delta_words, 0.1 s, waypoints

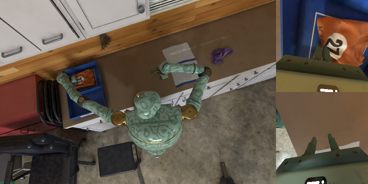R 58 1112 515, -18 97 17, -36 -23 91, 39. L -739 1214 531, -1 97 24, 96 -6 27, 5. Base. Camera 1246, -10 94 32, 99 11 0

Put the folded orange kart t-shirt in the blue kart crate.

R right 1 tipaway 1 L right 0 tipaway 0 close 5 B500500499
